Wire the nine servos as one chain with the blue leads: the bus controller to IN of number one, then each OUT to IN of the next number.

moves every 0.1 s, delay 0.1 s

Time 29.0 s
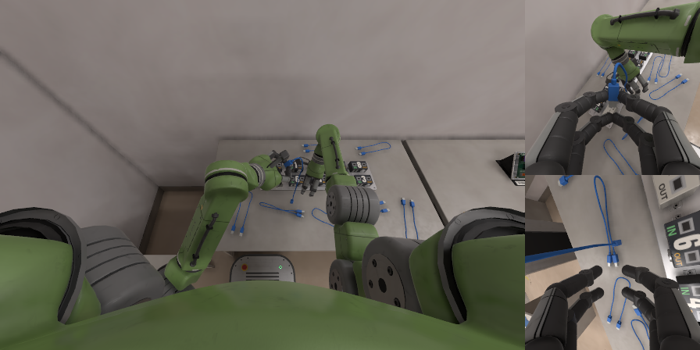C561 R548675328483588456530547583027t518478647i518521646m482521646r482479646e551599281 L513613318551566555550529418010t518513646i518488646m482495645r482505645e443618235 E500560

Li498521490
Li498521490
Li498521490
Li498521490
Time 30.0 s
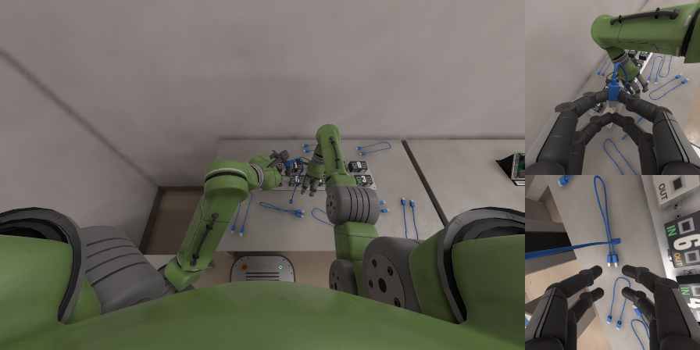C561 R548675328483588456530547583027t518478647i518521646m482521646r482479646e551599281 L513613318551566555550529419010t518513646i518488646m482495645r482505645e443618235 E500560

Li498521490
Li498521490
Li498521490
Li498521490
Li498521490
R498500499501499501500 L503501499i498521490
R495500499504496502500e498509492 L512508499499501501500i498521490e501500502
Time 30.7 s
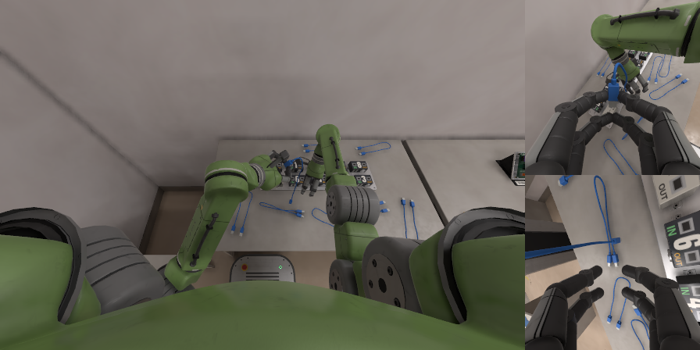C561 R548675328483588456530547583027t518478647i518521646m482521646r482479646e551599281 L513613318551566555550529419010t518513646i518488646m482495645r482505645e443618235 E500560

R491500500507493503500e498507493 L518518500498504501500i498521490e504504507
R488501500510490504500e498500495 L514531502496509501500t501484493i498522489e506508506
R485501501512488504500 L505540505493514501500t501481491i498526486m500523486r500477486
R483501500514487504500 L493545507492516501500t501478489i498531483m500527483r500473483
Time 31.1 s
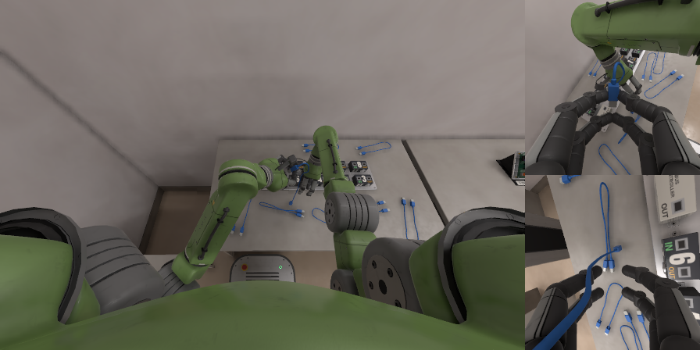C561 R544675329484592465517538591027t518478647i518521646m482521646r482479646e549599277 L519623319555569547542526413009t519513646i518488646m482495645r482505645e444619237 E500560

R483501501514486504500 L483546508492517500500t500475487i498534479m500531479r500469479
R484501501514486504500 L479546509493517499500t500478489i498531482m500528482r500472482
R484501501513486504500 L478547509493517498500t500475487i498534479m500531479r500469479
R484501501513486504500 L479548509493517497500t500473484i498538475m500534475r500466475
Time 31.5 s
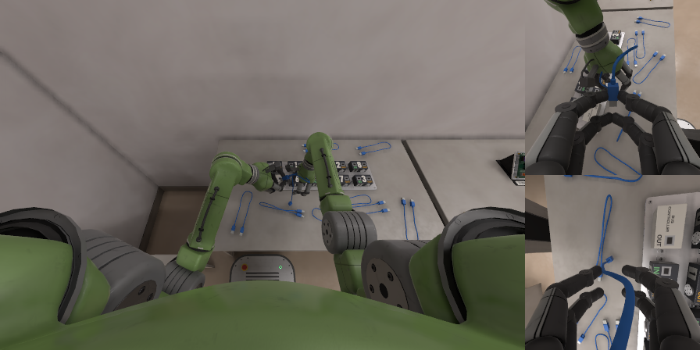C561 R537676330484597481495518598027t518478647i518521646m482521646r482479646e547603267 L513644323564573523518515403009t519513646i518488646m482495645r482505645e447622239 E500560

R484501501514486503500 L479548510494517497500t500470482i498541471m500537471r500463471
R484501501514486502500 L480547510494517496500i498542471m500538471r500462471
R485500501513486502500 L480547509494516495500i499542470
R485500501513486502500 L480548509495516494500i499542470
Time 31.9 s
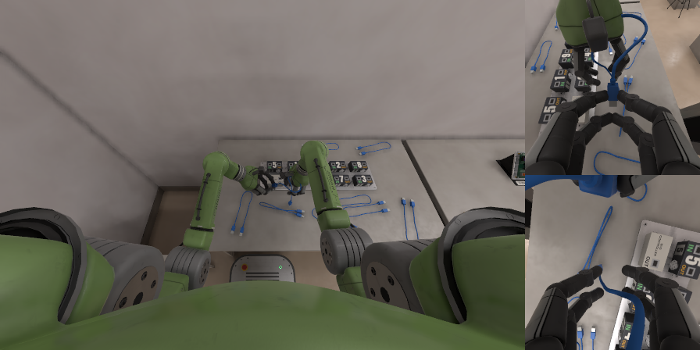C561 R530677332483599498473498596027t518478647i518521646m482521646r482479646e546607257 L504665326571570498492505400008t519512646i518488646m482495645r482505645e449625249 E500560

R484501501514486501500 L481548508495515493500i499542470
R483501501515485500500 L482546508496514493500i499542470
R482500500516484500500 L484539507497512494500t499470482i499542470
R481499500518482500500 L489526504498508496500i499542470
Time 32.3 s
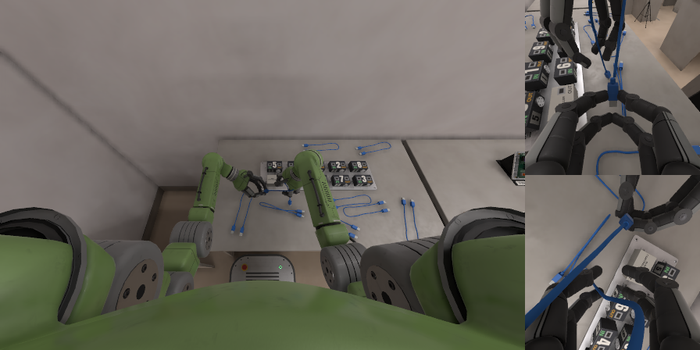C561 R523677333481597514453478585027t518478647i518521646m482521646r482479646e546610249 L496685330576560476470500405008t519512646i518488646m482495645r482505645e449627268 E500560

R480499500519481500500 L495512501499504498500
R480500499520481499500 L498504499
R480500499520481498500 Lt500474485i499538475m500534476r500466476
R480499499521482497500 Lt500479490i499530483m500526484r500474484
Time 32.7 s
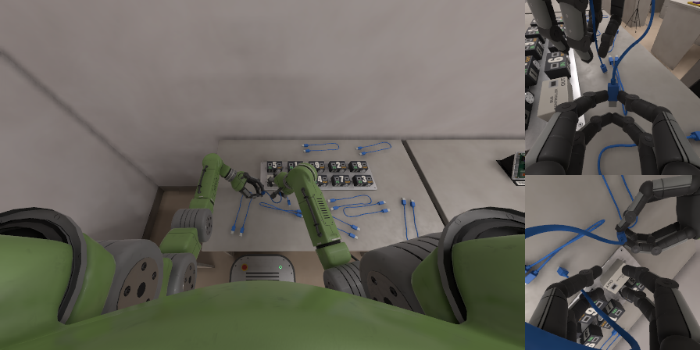C561 R514677334476590535431459560027t518478647i518521646m482521646r482479646e548614238 L494690330577557470465499406008t518512646i518488646m482495645r482505645e448626277 E500560

R481499500519484498500 Lt500486494i499522490m500518491r500482491
R486500500514488498500 Li499521490
R492501500509493499500 Li499521490
R497500499504497500500 Li499521490
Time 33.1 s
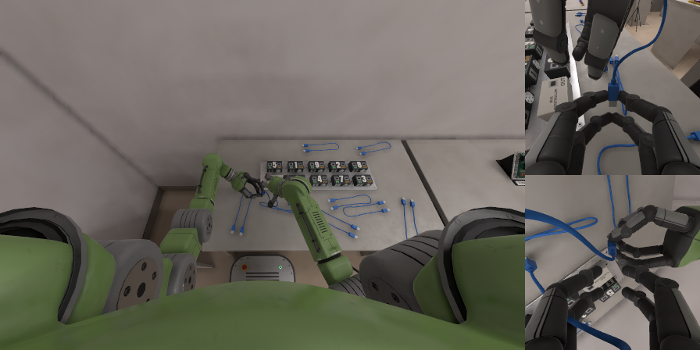C561 R507677335470581550419451532027t518478647i518521646m482521646r482479646e550618231 L494690331576557471465499406009t518513646i518488646m482495645r482505645e447626277 E500560

R499499499 Li499521490
Li499521490
Li499521490
R500500499 Li499521490
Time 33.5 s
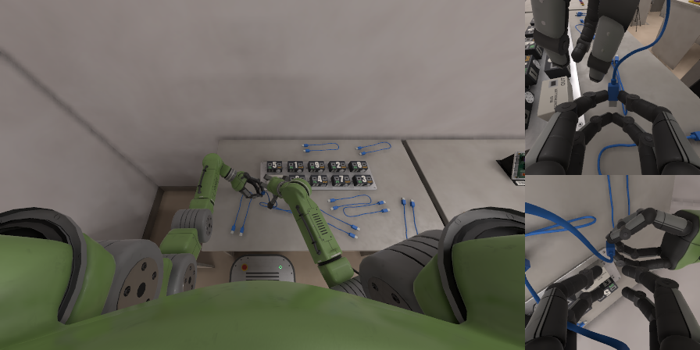C561 R506677335470580551419450530027t518478647i518521646m482521646r482479646e551618230 L494690331576558471465499406009t518513646i518488646m482495645r482505645e448626277 E500560

Li499521490
Li499521490
Li499521490
Li499521490
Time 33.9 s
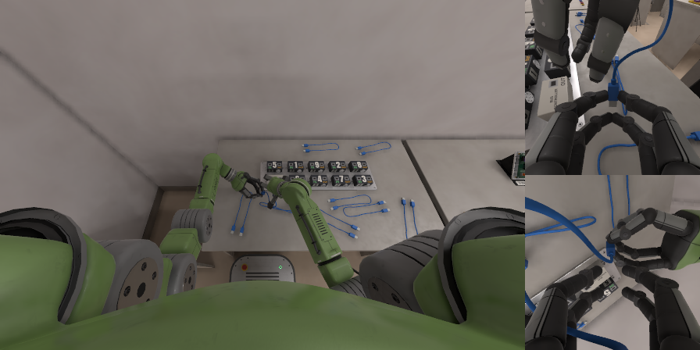C561 R506677335470580551419450530027t518478647i518521646m482521646r482479646e551618230 L494690331576558471465499406009t518513646i518488646m482495645r482505645e448626277 E500560

R501500499 Li499521490
Li499521490
Li499521490
Li499521490
Li499521490
Li499521490
R500499499 Li499521490
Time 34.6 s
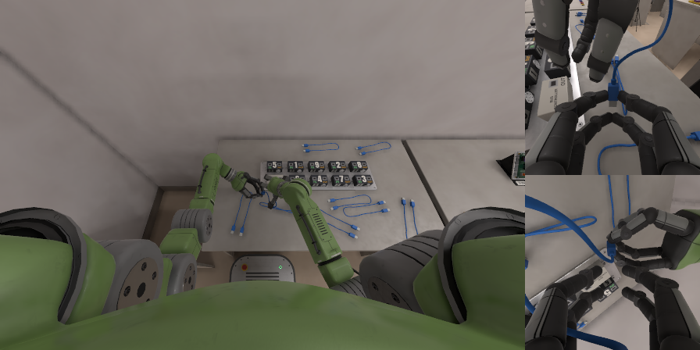C561 R507677335470580551419450530027t518478647i518521646m482521646r482479646e551618230 L494690331576558471465499406009t518513646i518488646m482495645r482505645e448626277 E500560

Li499521490
Li499521490
Li499521490
Li499521490
Li499521490
Li499521490
Li499521490
Li499521490
Li499521490
Li499521490
Li499521490
Li499521490
Li499521490
Li499521490
Li499521490
Li499521490
Li499521490
Li499521490
Li499521490
Li499521490
Li499521490
Li499521490
Li499521490
Li499521490
Li499521490
Li499521490
Li499521490
Li499521490
Li499521490
Li499521490
Li499521490
Li499521490
R497502498499500498500 Li499521490
R493506496497500494500 Li499521490
R490509495497500494500 Li499521490
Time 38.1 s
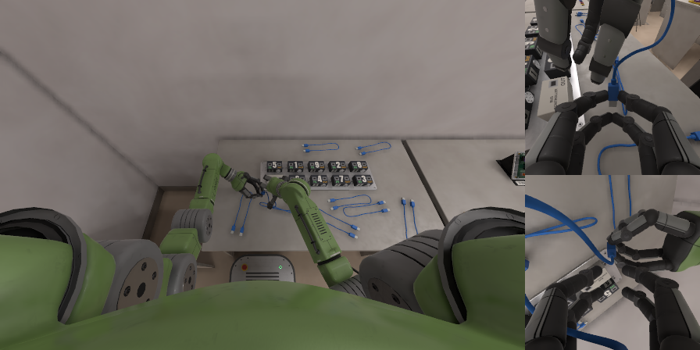C561 R506678335471582550418452531027t518478647i518521646m482521646r482479646e550618231 L494690331576558471465499406009t518513646i518488646m482495645r482505645e447626277 E500560

R490511494 Li499521490
R492510493 Li498521490
R494507494 Li498521490
R497505495 Li498521490
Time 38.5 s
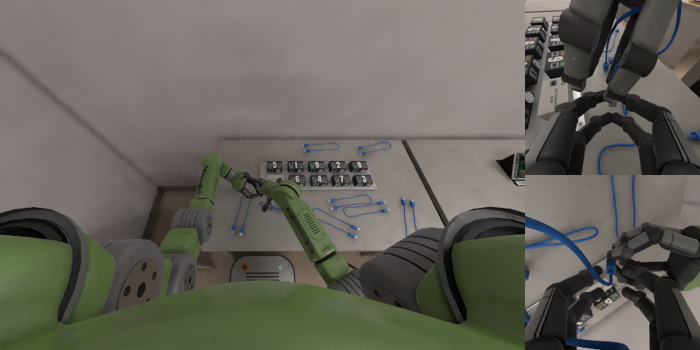C561 R502682332475584549416456532027t518478647i518521646m482521646r482479646e551619233 L494690331576557471465499406009t518513646i518488646m482495645r482505645e448626277 E500560

Li498521490
R500500499 Li498521490
Rt500504500i500497500m500497500r500503500 Li498521490
Rt500505500i500496500m500496500r500504500 Li498521490
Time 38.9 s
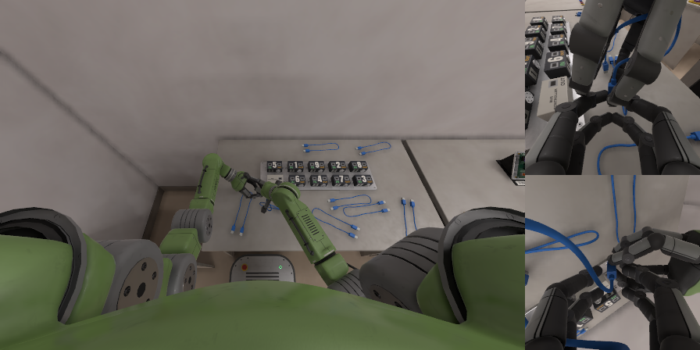C561 R502683332475584549416456532027t518479647i518521646m482521646r482479646e551619233 L494690331576558471465499406009t518513647i518488646m482495645r482505645e447626277 E500560

Rt500505500i500496500r500504500 Li498521490
Rt500505500i500496500m500496500r500504500 Li498521490
Rt500505500i500496500m500496500r500504500 Li498521490
Rt500505500i500496500m500496500r500504500 Li498521490
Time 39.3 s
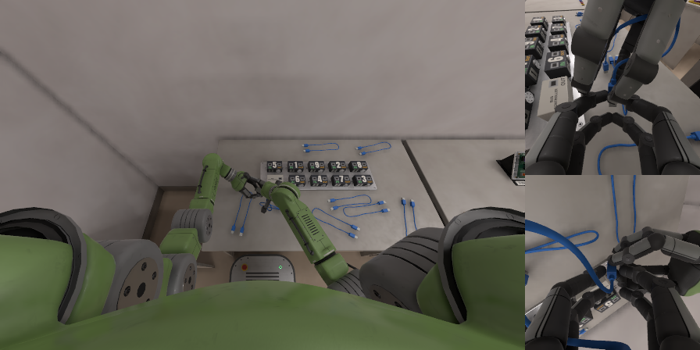C561 R502683332475584549416456532015t518485647i518517646m482517646r482483646e551619233 L494690331576557471465499406009t518513646i518488646m482495645r482505645e448626277 E500560

Rt500505500i500496500m500496500r500504500 Li498521490
Rt500500499i500496500m500496500r500504500 Li498521490
Rt500499499i500501500m500496500r500504500 Li498521490
Ri500501500m500496500r500504500 Li498521490
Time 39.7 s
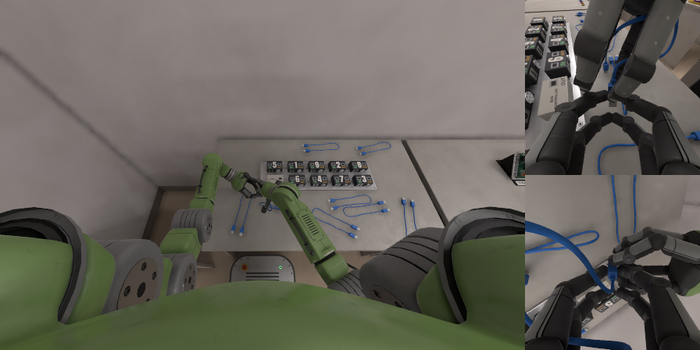C561 R502683332475584548416456532011t518487647i518514647m482512646r482488646e551619233 L494690331576557471465499406009t518513646i518488646m482495645r482505645e447626277 E500560

Rm500496500r500504500 Li498521490
Rm500496500r500504500 Li498521490
Rm500496500r500505500 Li498521490
Rm500496500r500505500 Li498521490
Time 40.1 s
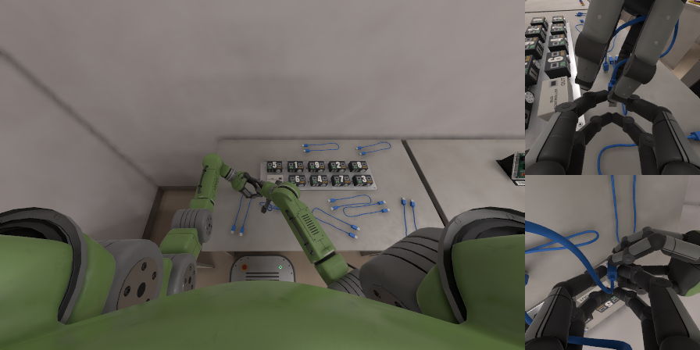C561 R502683332475584549416456532012t518486647i518515647m482508646r482492646e551619233 L494690331576557471465499406009t518513646i518488646m482495645r482505645e448626277 E500560

Rm500495500r500505500 Li498521490
Rm500494500r500506500 Li498521490
Rm500493499r500506499 Li498521490
Rt500507498i500489496m500488494r500513494 Li498521490
Rt500519491i500472486m500471481r500529481 Li498521490
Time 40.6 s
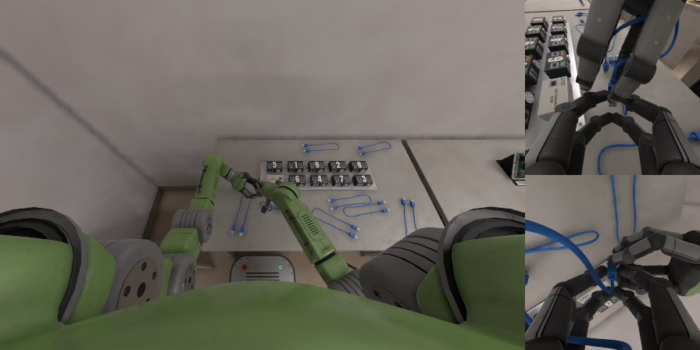C561 R502683332475584549416456532012t518486646i518515647m482506648r482494649e551619233 L494690331576557471465499406009t518513646i518488646m482495645r482505645e448626277 E500560

Rt500529483i500460474m500459467r500542467 Li498521490
Rt500530481i500459471m500457465r500544464 Li498521490
Li498521490
Ri500460472r500543465 Li498521490
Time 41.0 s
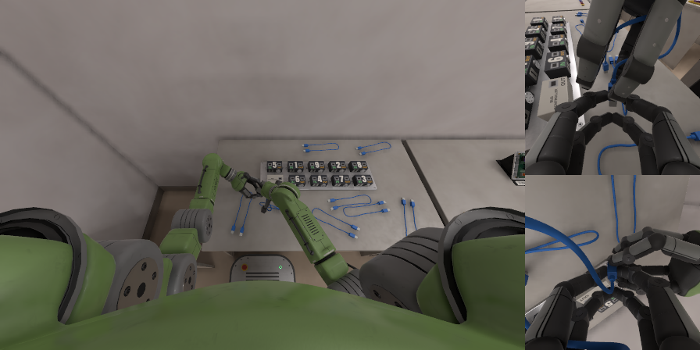C561 R502683332475584549416456532006t518489645i518511645m482505647r482496647e551619233 L494690331576557471465499406009t518513647i518488646m482495645r482505645e448626277 E500560

Rt500529482 Li498521490
Li498521490
Lt500489495i499515493m500513493r500487493
Lt500497499i500505498m500504498r500496498
Lt500501500i500499500m500499500r500501500
Lt500501500i500499500m500499500r500501500
Lt500502500i500498500m500498500r500502500
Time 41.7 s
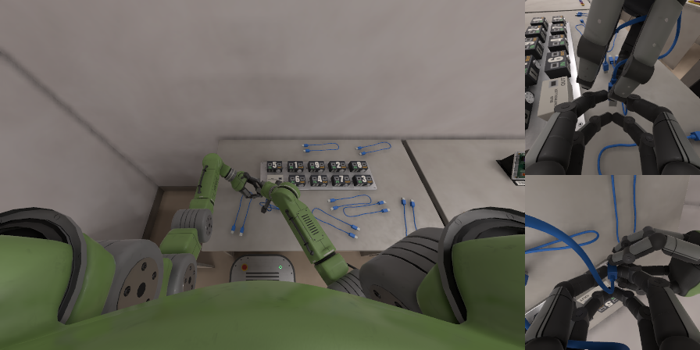C561 R502683332475584549416456532006t518489645i518511645m482505647r482496647e551619233 L494690331576557471465499406013t518515647i518486646m482493646r482507646e448626277 E500560

Lt500502500i500498500m500498500r500502500
Lt500505500i500495500m500493500r500507500
Lm500491501r500509501
Lt500501500i500498500m500491501r500509501
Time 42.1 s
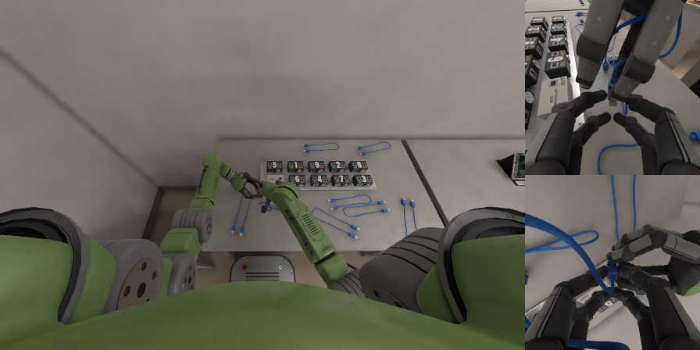C561 R501683332475584549416456532006t518489645i518511645m482505647r482496647e551619233 L494690331576558471465499406020t518519647i518483647m482489646r482511646e448626277 E500560

Li500499500
L498498500t500501500i500498500m500495500r500505500
L490492503i500497500m500496500r500504500
R501499500500501500500 L480485506t500502500
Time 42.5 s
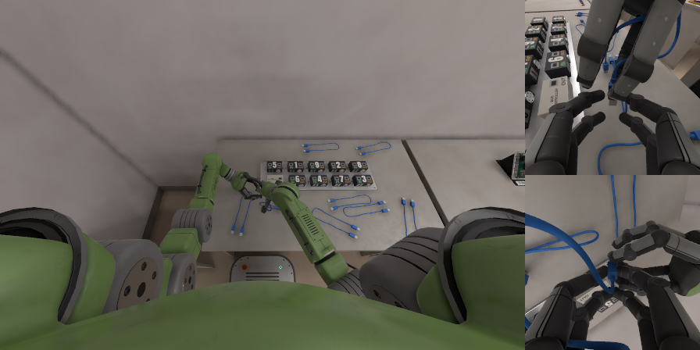C561 R501683332475584549416456532006t518489645i518511645m482505647r482496647e551619233 L493689331576557471465499406023t518520647i518481647m482481647r482519647e447626277 E500560

R503499502497504499500 L470480508m500498500r500502500
R506499506494508499500 L464480509t500501500
R510498512490515498500 L467487506
R515497516487521497500 L475495502
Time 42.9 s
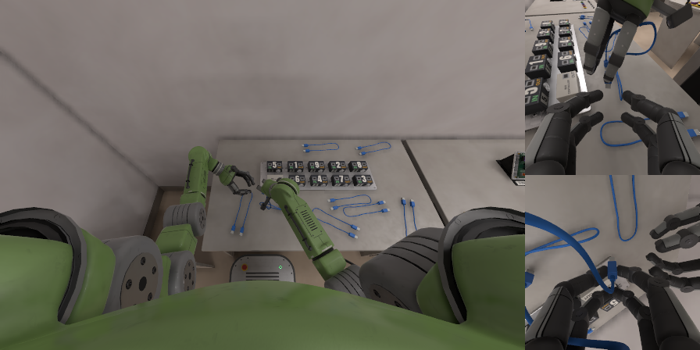C561 R504683334480587545419459542006t518489645i518511645m482505647r482496647e550619235 L480682335577558471465499406027t518521647i518479647m482479647r482521647e443623280 E500560

R517495518487523496500 L487499500
R517496517487524495500
R517496516488524493500
R516495516490524492500
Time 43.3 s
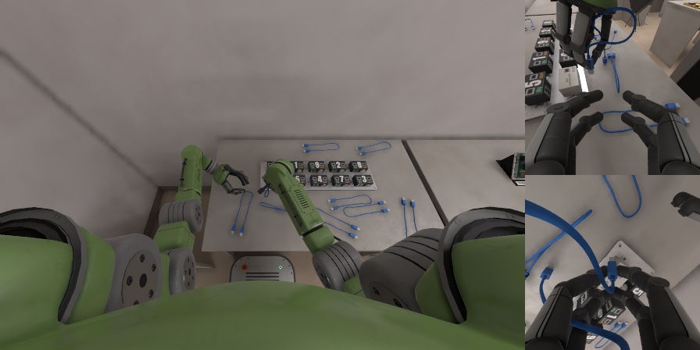C561 R512682341499595531438475574006t518489645i518511645m482505647r482496647e544616249 L475681335577557471465499406027t518522647i518479647m482479647r482521647e441621281 E500560

R516495516491525492500
R515495516492525491500
R515496516494525490500
R515497516495524489500
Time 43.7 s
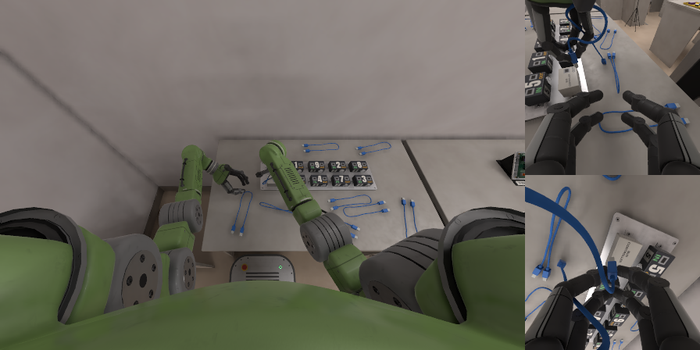C561 R519681348520597515467492594006t518489645i518511645m482505647r482496647e537611266 L475681335576558471465499406027t518522647i518479647m482479647r482521647e441621281 E500560

R514499516497524488500
R512503514498522489500e485492538 Le500499502
R508509508499514493500e491502525 Le500498502
R504513503
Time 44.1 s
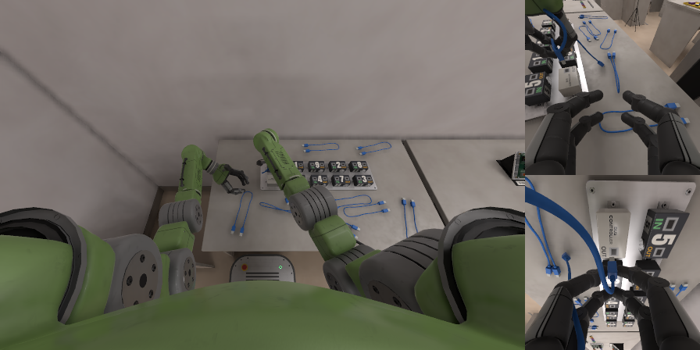C561 R525681354537593500500500600006t518489645i518511645m482505647r482496647e530606282 L475681335576558471465499406027t518522647i518479647m482479647r482521647e441620281 E500560

R502510500
R501504499501500500500
hold
R500501499
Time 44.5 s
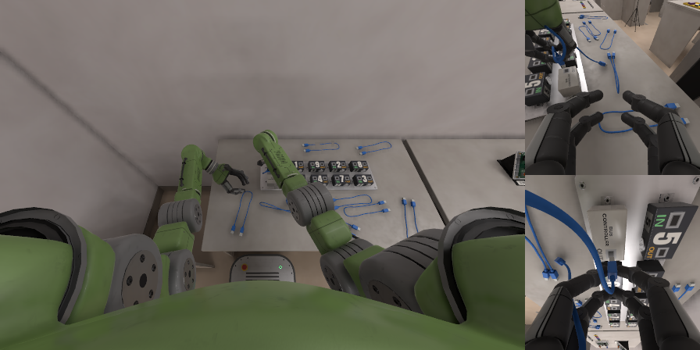C561 R526684355539592499502500600006t518489645i518511645m482505647r482496647e529607286 L475681335576558471465499406027t518522647i518479647m482479647r482521647e441620281 E500560

hold
hold
hold
hold
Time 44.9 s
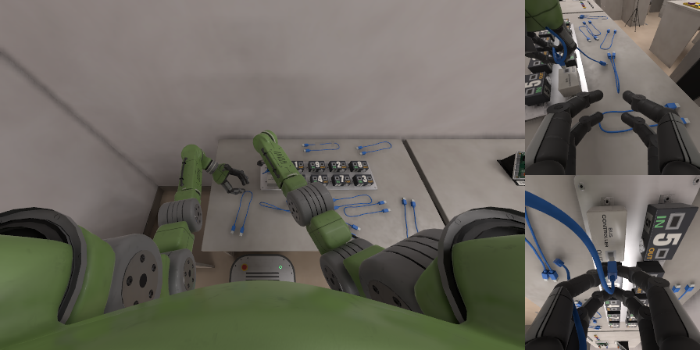C561 R526685355539592499502500600006t518489645i518511645m482505647r482496647e529607285 L475681335576557471465499406027t518522647i518479647m482479647r482521647e441620281 E500560

hold
hold
R501500498 L501499499
hold
R501499499
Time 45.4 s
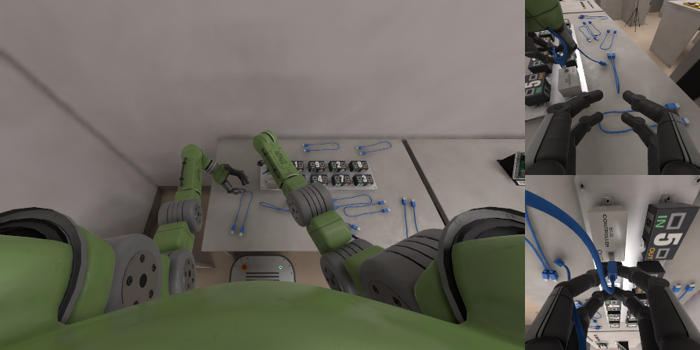C561 R526685355539592499502500600006t518489645i518511645m482505647r482496647e529607285 L475681335576557471465499406027t518522647i518479647m482479647r482521647e441620281 E500560

hold
hold
hold
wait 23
R500502498501499502500
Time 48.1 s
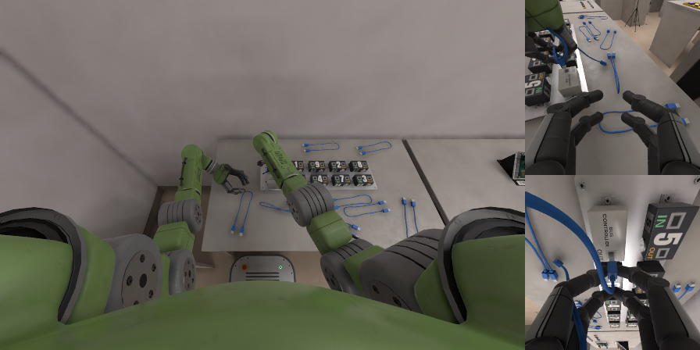C561 R526685355539592499502500600006t518489645i518511645m482505647r482496647e529607285 L475680335576557471465499406027t518522647i518479647m482479647r482521647e441620281 E500560

R500505497502499503500
R500505497502499502500
R501504498
R502503499
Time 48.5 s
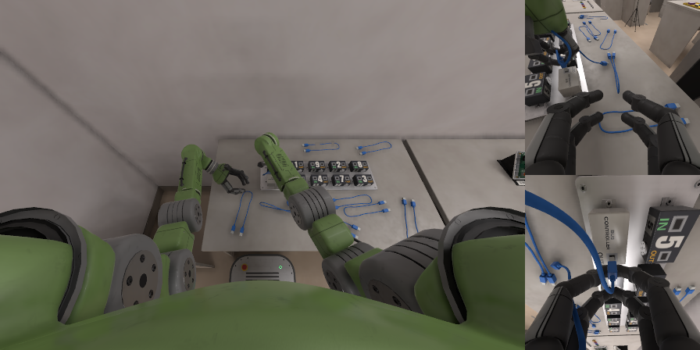C561 R525687354536593501501498600006t518489645i518511645m482505647r482496647e530609283 L475680335576557471465499406027t518522647i518479647m482479647r482521647e441620281 E500560

R502504499
R501505499
R500506499
R501508498
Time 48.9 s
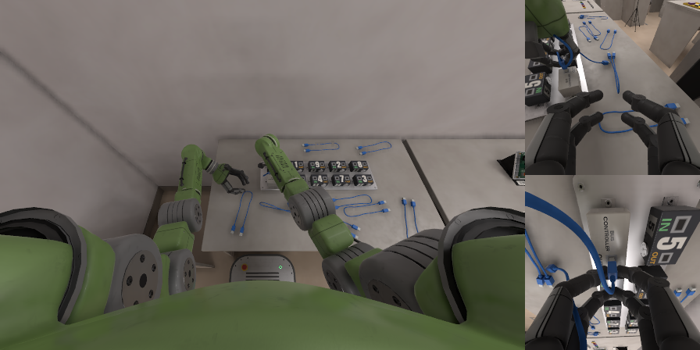C561 R526688354536593502501498600006t518489645i518511645m482505647r482496647e530609283 L475680335576557471465499406027t518522647i518479647m482479647r482521647e441620281 E500560

R501509498 L501499499
R502510498
R503511497
R503512497
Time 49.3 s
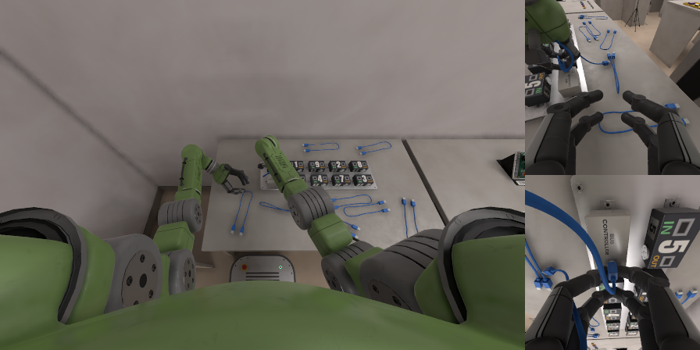C561 R526690355536593502500497600006t518490645i518511645m482505647r482496647e530610285 L476680335576557471465499406027t518522647i518479647m482479647r482521647e441620281 E500560

R503510498
hold
hold
R502506498
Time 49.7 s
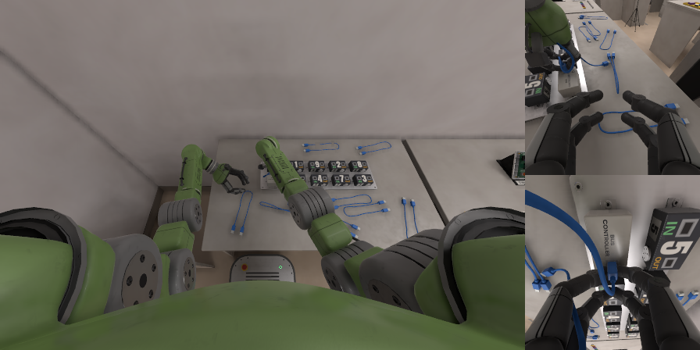C561 R526692355535593503500497600005t518489645i518511645m482505647r482496647e530611285 L476680335576557471465499406027t518522647i518479647m482479647r482521647e441620282 E500560

R501502498
R501500498
R501498498
hold
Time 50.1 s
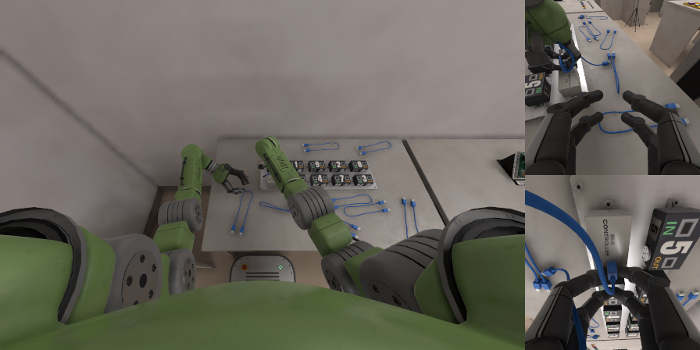C561 R526691355536593502500498600006t518489645i518511645m482505647r482496647e530610284 L476680335576557471465499406027t518522647i518479647m482479647r482521647e441620282 E500560

hold
Rt500528484i500460473m500458467r500542466
Rt500520489i500470482m500469478r500531477
Rt500503497i500491495m500494493r500506493
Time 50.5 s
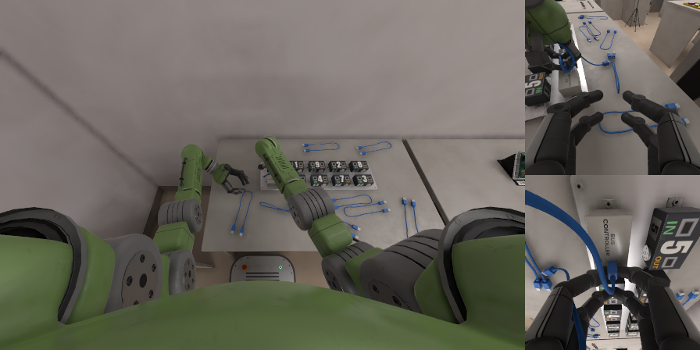C561 R526691354536593502501498600006t518489645i518511645m482505647r482496647e530610283 L476680335576557471465499406027t518522647i518479647m482479647r482521647e441620281 E500560

Rt500491501i500507500m500514499r500486499
Rt500490501i500510501m500516500r500484500
Rt500490502i500511502m500514502
Rt500495501i500506501
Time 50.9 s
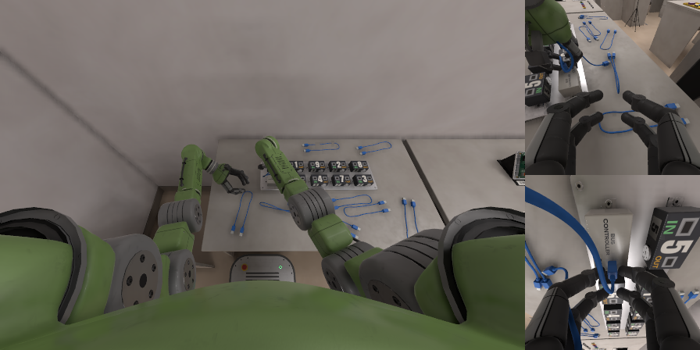C561 R526691354536593502501498600021t518481646i518518646m482516646r482484646e530610283 L476680335576557471465499406027t518522647i518479647m482479647r482521647e441620281 E500560

R500499499t500499501
R500497499t500498500i500502500m500504500r500496500
R498488496t500492500i500508500m500510500r500491500
R496478493t500487500i500513500m500514500r500486500
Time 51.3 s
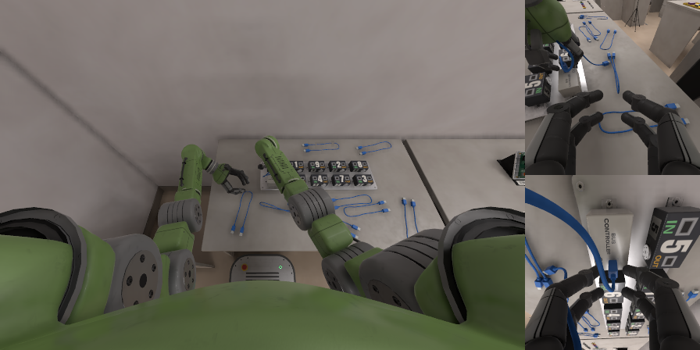C561 R526690354536593502501498600029t518477647i518523647m482522646r482478646e530610283 L476680335576557471465499406027t518522647i518479647m482479647r482521647e441620281 E500560

R494466492t500484500i500517500m500518500r500483500
R493459494t500483500i500518500m500518500r500481500
R492455496t500486500i500515500m500515500r500485500
R492456498
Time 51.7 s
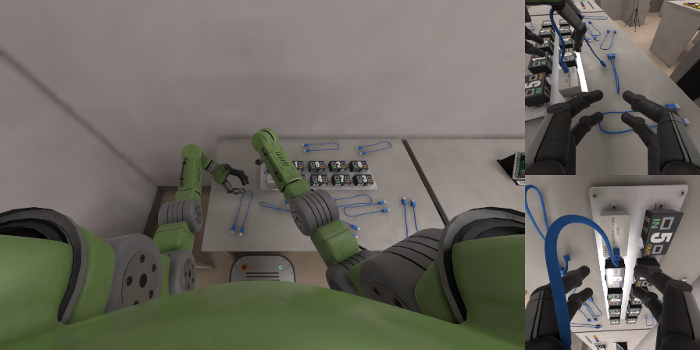C561 R523675352536593503500497600068t518458647i518542647m482542647r482458647e530606280 L476680335576557471465499406027t518522647i518479647m482479647r482521647e441620281 E500560

R494464499
R496474499
R498486499
hold
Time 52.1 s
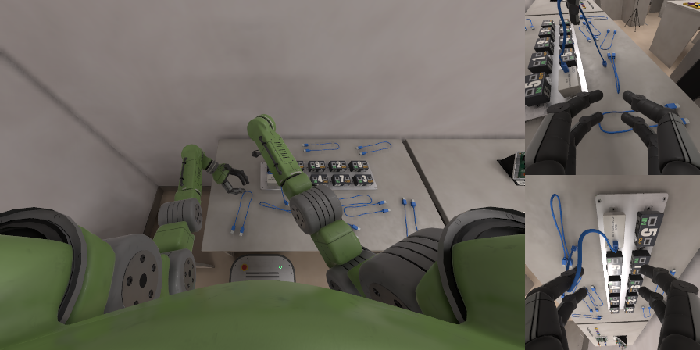C561 R520661351536593502500497600080t518452647i518548647m482548646r482452646e530599279 L476680335576557471465499406027t518522647i518479647m482479647r482521647e441620281 E500560

hold
hold
hold
R505496506
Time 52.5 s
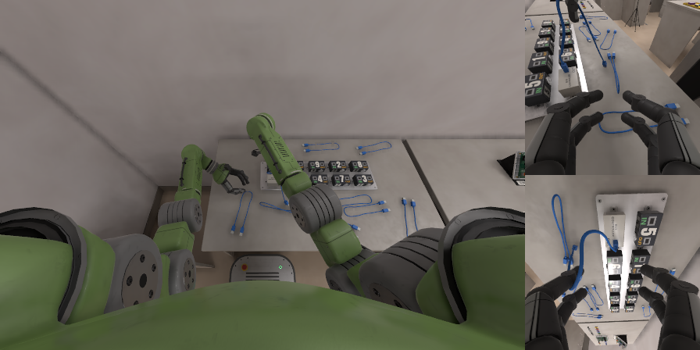C561 R520661351536593502501498600080t518452647i518548647m482548646r482452646e529598280 L476680335576557471465499406027t518522647i518479647m482479647r482521647e441620281 E500560

R510493513
R513489519
R515485522
R513478520
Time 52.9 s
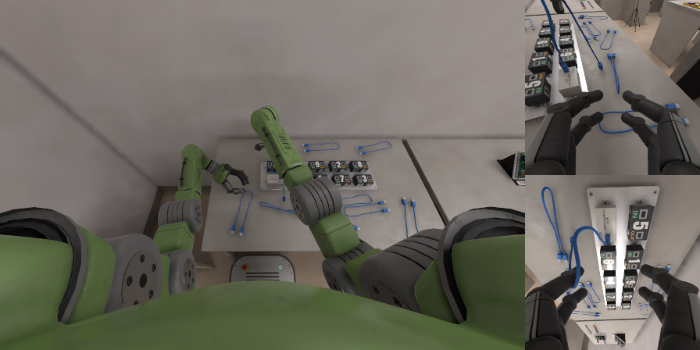C561 R524657358536593501501498600080t518452647i518548647m482548646r482452646e530597284 L476680335576557471465499406027t518522647i518479647m482479647r482521647e441620281 E500560

R510473514
R507475508
R504481504
R502490501
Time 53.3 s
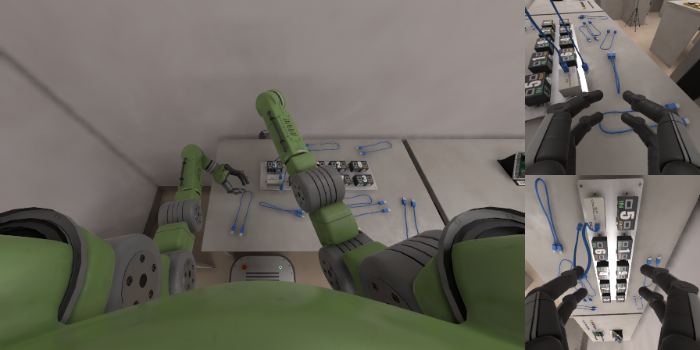C561 R528647364536593502501498600080t518452647i518548647m482548646r482452646e530591289 L476680335576557471465499406027t518522647i518479647m482479647r482521647e441620280 E500560

hold
R501499499
hold
hold
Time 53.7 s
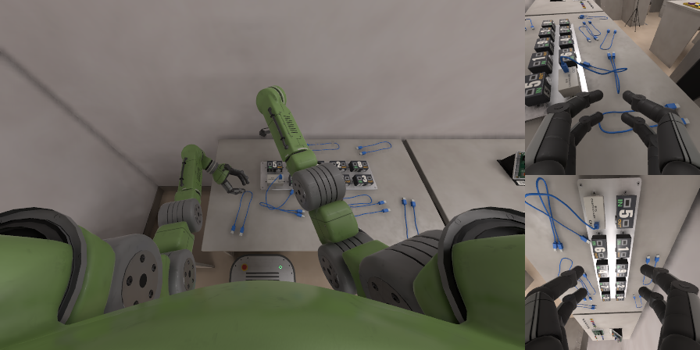C561 R528646364536593502501498600080t518452647i518548647m482548646r482452646e530590290 L476680335576557471465499406027t518522647i518479647m482479647r482521647e441620281 E500560

hold
hold
hold
hold
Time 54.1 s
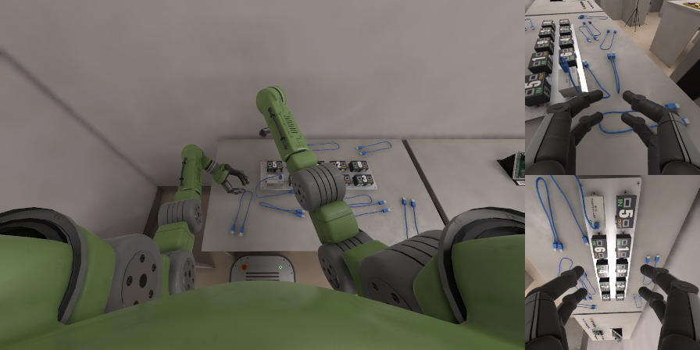C561 R528646364536593502501498600080t518452647i518548647m482548646r482452646e530590290 L476680335576557471465499406027t518522647i518479647m482479647r482521647e441620281 E500560

hold
hold
hold
hold
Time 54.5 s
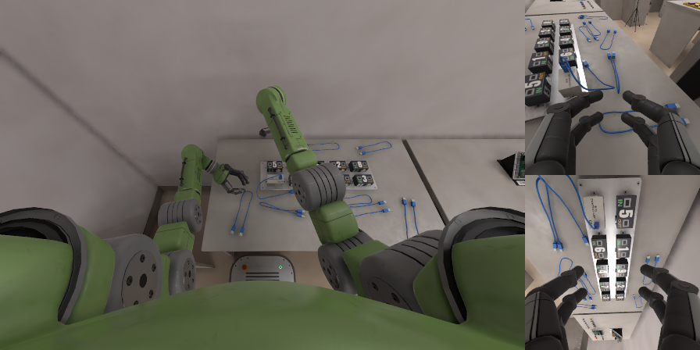C561 R528646364536593502501498600080t518452647i518548647m482548646r482452646e530590290 L476680335576557471465499406027t518522647i518479647m482479647r482521647e441620281 E500560

hold
hold
hold
hold
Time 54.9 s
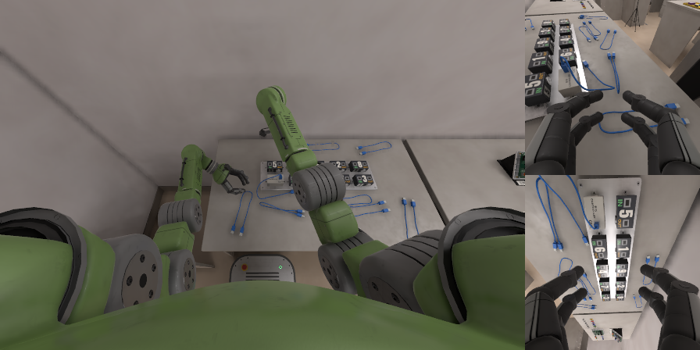C561 R528646364536593502501498600080t518452647i518548647m482548646r482452646e530590290 L476680335576557471465499406027t518522647i518479647m482479647r482521647e441620281 E500560

hold
B504496500
B512488500
B522478500
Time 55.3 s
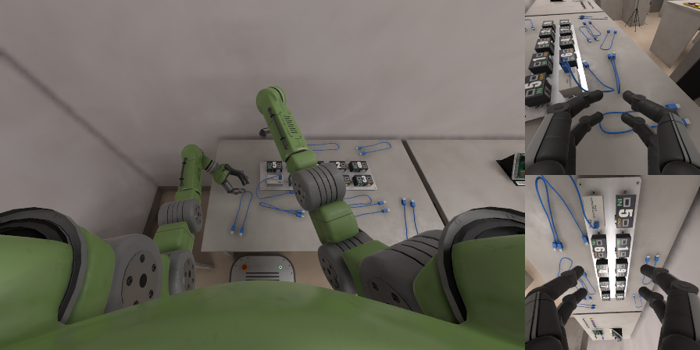C561 R529645365536593502501498600080t518452647i518548647m482548646r482452646e531590290 L476680335577557471465499406027t518522647i518479647m482479647r482521647e442620281 E500560

B531470500
B538463500
B543459500
B544458500
